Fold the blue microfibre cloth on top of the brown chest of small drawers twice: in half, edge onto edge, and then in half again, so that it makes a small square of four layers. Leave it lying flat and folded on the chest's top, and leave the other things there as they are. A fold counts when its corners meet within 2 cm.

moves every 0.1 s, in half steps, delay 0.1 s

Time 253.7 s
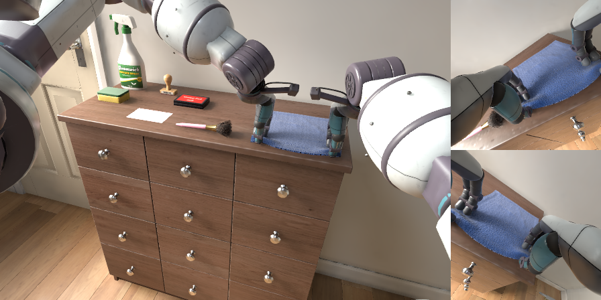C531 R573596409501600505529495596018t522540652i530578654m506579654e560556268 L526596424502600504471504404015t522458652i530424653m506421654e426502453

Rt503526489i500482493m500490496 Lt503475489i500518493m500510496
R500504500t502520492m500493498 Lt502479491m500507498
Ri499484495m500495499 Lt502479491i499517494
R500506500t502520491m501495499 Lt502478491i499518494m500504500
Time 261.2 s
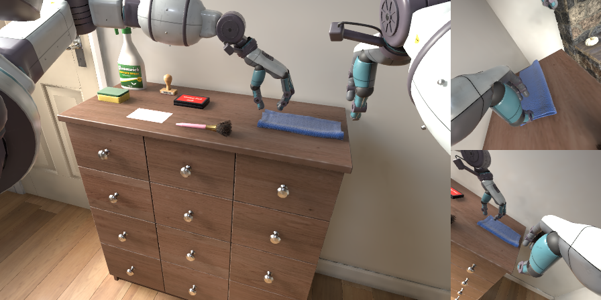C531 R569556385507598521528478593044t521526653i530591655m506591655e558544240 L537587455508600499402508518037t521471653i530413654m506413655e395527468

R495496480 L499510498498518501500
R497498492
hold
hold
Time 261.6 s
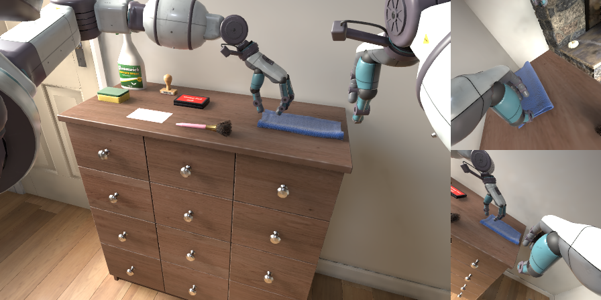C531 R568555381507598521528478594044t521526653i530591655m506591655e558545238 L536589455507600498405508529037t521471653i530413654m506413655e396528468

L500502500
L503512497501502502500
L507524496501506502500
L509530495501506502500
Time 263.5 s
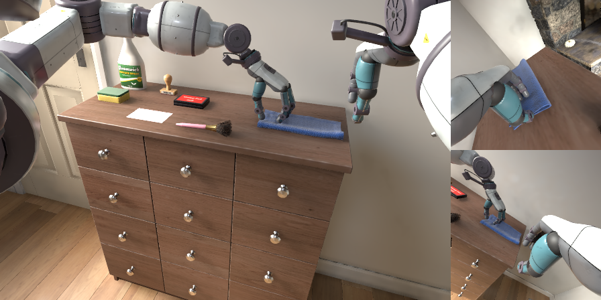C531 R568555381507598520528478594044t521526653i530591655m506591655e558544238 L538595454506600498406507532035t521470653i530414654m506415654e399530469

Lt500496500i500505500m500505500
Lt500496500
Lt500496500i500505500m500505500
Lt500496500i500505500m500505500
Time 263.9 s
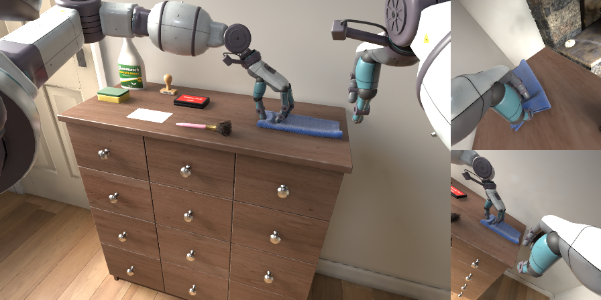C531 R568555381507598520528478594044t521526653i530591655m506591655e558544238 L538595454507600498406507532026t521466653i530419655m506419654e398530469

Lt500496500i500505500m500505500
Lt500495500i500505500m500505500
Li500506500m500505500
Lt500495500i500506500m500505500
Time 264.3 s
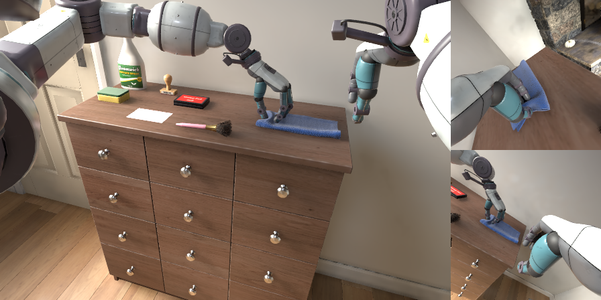C531 R568555381507598520528478594044t521526653i530591655m506591655e558544238 L538595454507600498406507532017t521461653i530423655m506424654e398530469

Lt500495500i500506500m500505500
Lt500495500i500507500m500505500
Lt500494500i500508499m500506500
L498508501t501496500i500505499m500506500
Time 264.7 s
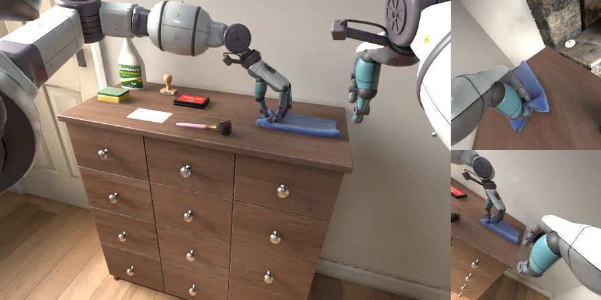C531 R568555381507598521528478594044t521526653i530591655m506591655e558544238 L538595454507600498406507532008t521457654i530429656m506429655e398530469

Lt501498499i500503498m500507499
L499508503t502484495i499512496m500506497
Lt503471489i499521492m501509494
Lt505459482i499528488m501512493
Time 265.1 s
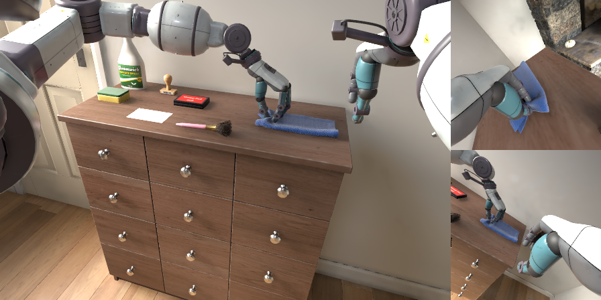C531 R568555381507598520528478594044t521526653i530591655m506591655e558544238 L538595454507600498406507532005t521457654i530431655m505433655e398530469

hold
hold
Lt506462483
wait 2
L504494501
L506484500
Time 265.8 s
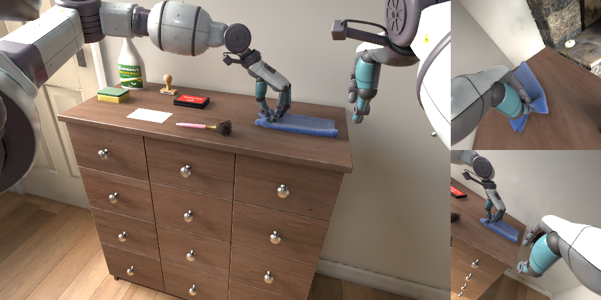C531 R568555381507598520528478594044t521526653i530591655m506591655e558544238 L538595454507600498406507532001t520455654i529433655m505433654e398530469

L511470496
L517456494
L528444490499502498500
L540442486
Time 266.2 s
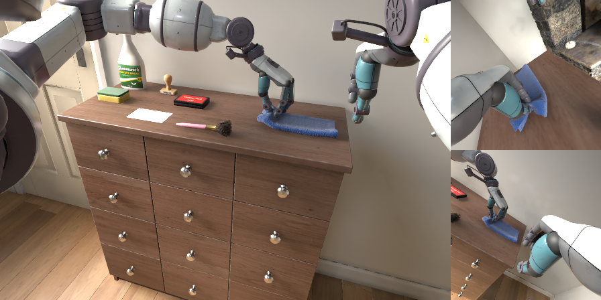C531 R568555381507598520528479594044t521526653i530591655m506591655e558544238 L541588453506600497406507532001t520455654i529433655m505433654e402527467

L549454483499500498500
L555466481499500496500
L549482483
L540488486
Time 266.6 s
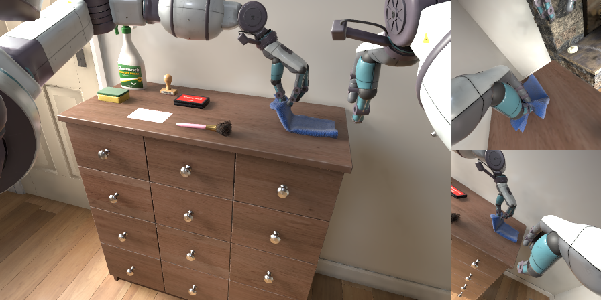C531 R568555381507598520528479594044t521526653i530591655m506591655e558544238 L551579449508600496406509533001t520455654i529433655m505433654e411523465

L525492492501500497500
hold
L500500500
hold
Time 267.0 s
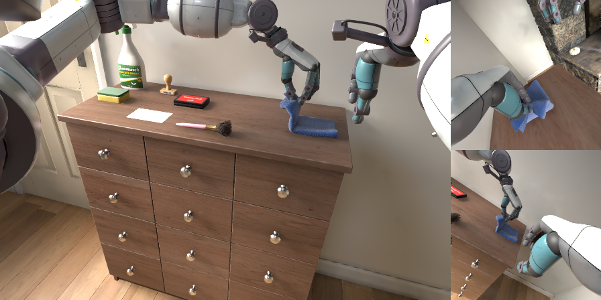C531 R568556381507598520528479594044t521526653i530591655m506591655e558544238 L555578448509600497406509533001t520455654i529433655m505433654e414522464

hold
hold
L516508497499498498500
L533518493
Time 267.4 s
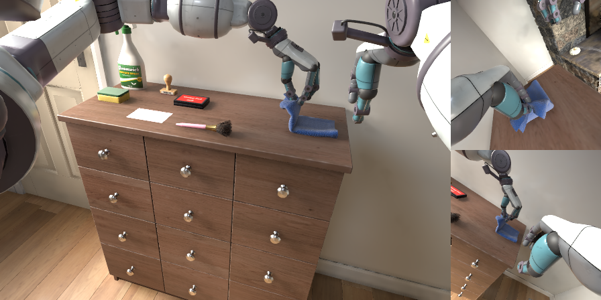C531 R568555381507598520528479594044t521526653i530591655m506591655e558544238 L555578448509600497406510533001t520455654i529433655m505433654e414522464

L549530488499498496500
R502502499 L556536485499498496500
L552536486499496496500
L544534487
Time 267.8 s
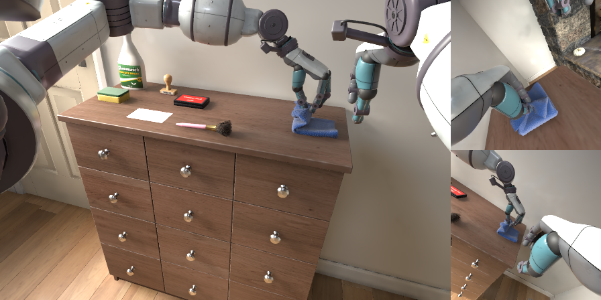C531 R568556381507598520528479594044t521526653i530591655m506591655e558545238 L567585445511599496406512531001t520455653i529433655m505433654e424524462

L532528489499498496500
L523522492
L513512495t505473489i500517492m501506496
L508504497t503493497i501500498m501495499
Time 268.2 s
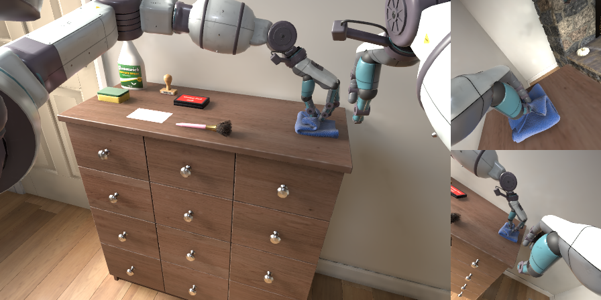C531 R568556381507598520528479594044t521526653i530591655m506591655e558545238 L572589443513599495406514530001t520455653i529433655m505433654e429526461

L506500498t502508500i501487500m501488500
L506500498t502511500i501487499m500488500
L508500499t502512500i500489499m500490500
L508498499t500506500i500495500m500496500
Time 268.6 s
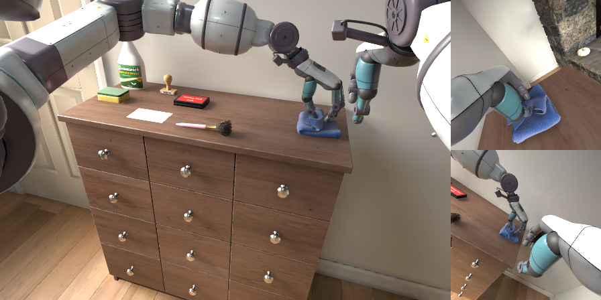C531 R568555381507598520528479594044t521526653i530591655m506591655e558545238 L573589443513599495406514530023t522464653i530420654m506420654e430526461

L509496497t500501500i500500501
L507492496t500502500i500499500m500498500
L505484496t500505500i500495500m500495500
L504476499t500509500i500491500m500492500
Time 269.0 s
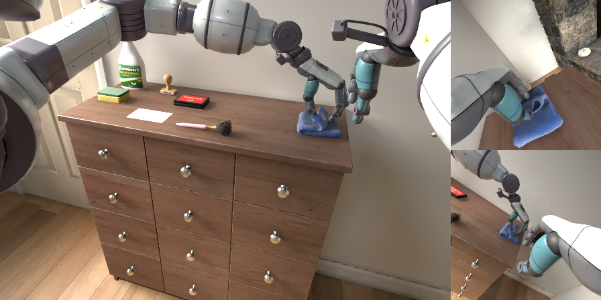C531 R568556381507598520528479594044t521526653i530591655m506591655e558545238 L575588442513599495406514530027t522466653i530418654m506418654e431526460

L502466493t500511500i500489500m500490500
L499460485501500502500t500510500i500491500m500490500
L493464468503500508500i500494500
L487478456505500513500
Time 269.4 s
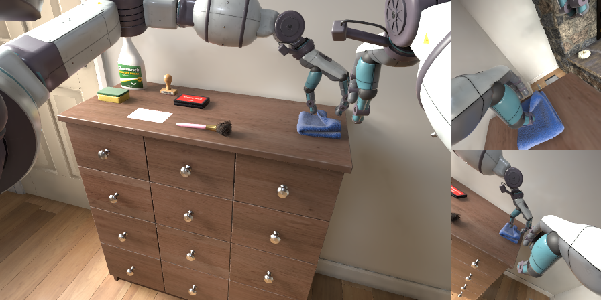C531 R568556381507598520528479594044t521526653i530591655m506591655e558545238 L575581440512599495405513530051t521478653i530406654m506406654e432523459

R500500500 L486490454505500513500
L490496463504500511500
L494498481
L497500492
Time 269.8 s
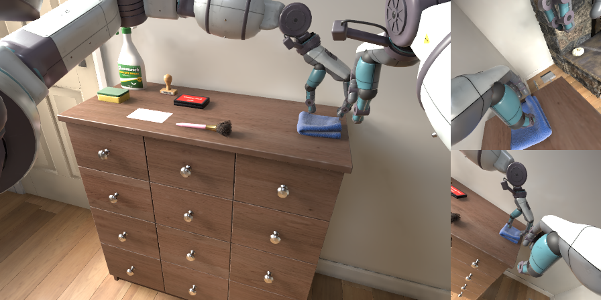C531 R568556381506598520528479594044t521526653i530591655m506591655e558545238 L572579432504600499405504530055t521480653i530405655m506404654e434515456

hold
L500500500
L500504500
L501528502
L502552506501500502500
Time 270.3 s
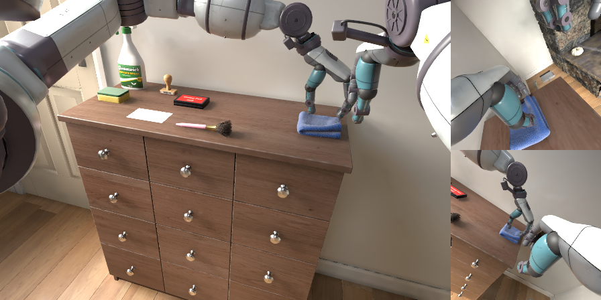C531 R568555381507598520528478594044t521526653i530591655m506591655e558545238 L572581432504600499405504530055t521480653i530405655m506404654e434516456

L503562508
L502552506
L501538504
L499526503502502499500
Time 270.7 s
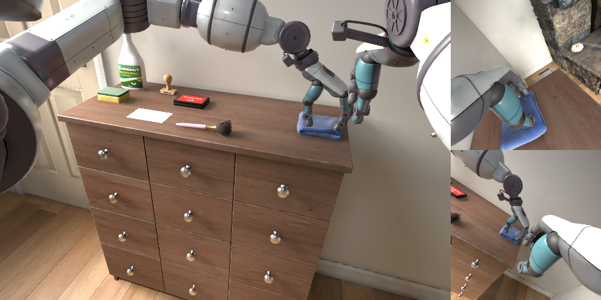C531 R568556381507598520528479594044t521526653i530591655m506591655e558545238 L572592433503600499405503530055t521480653i530405655m506404654e436520457

L500514500
L500508500500500500500
Lm500499501
hold
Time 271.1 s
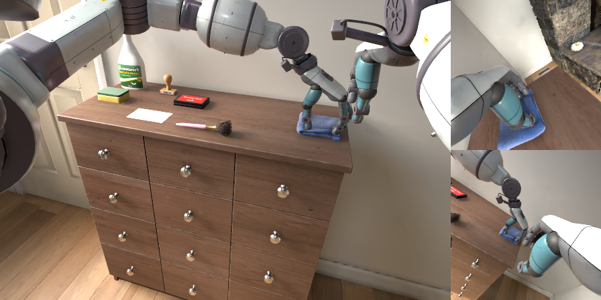C531 R568555381507598520528478594044t521526653i530591655m506591655e558545238 L572593433503600499405503530054t522480653i530405655m506405654e436521457

L500504500
L500490500i500499500m500498501
L500474500t499500501
L500452500t499501501
L496436499
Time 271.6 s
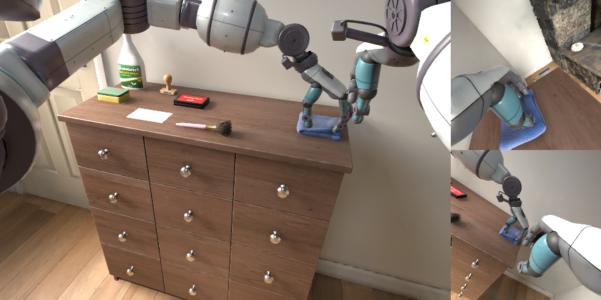C531 R568556381507598520528479594044t521526653i530591655m506591655e558545238 L572591433503600499405503530055t522480653i530404655m506404655e435520457

L483422499
L468418498t500499499m500501499
L453420499
L444426498
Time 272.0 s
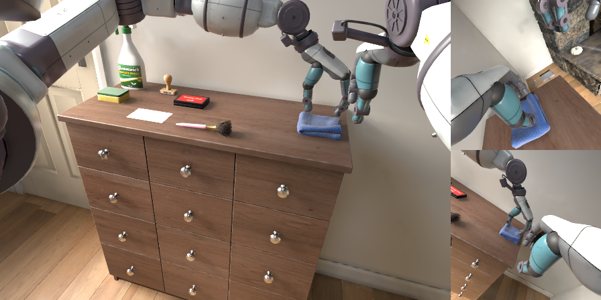C531 R568556381506598520528479594044t521526653i530591655m506591655e558545238 L568574433503600499405503530055t521480653i530404655m506404655e428512457

L444434498
L451442498
L461454498
L470466500
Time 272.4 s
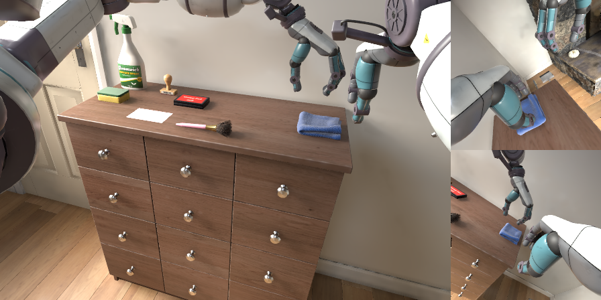C531 R568555381507598521528478594044t521526653i530591655m506591655e558545238 L558562432504600499405504530055t521479653i530404655m506405654e420508458

L483482499
hold
hold
hold
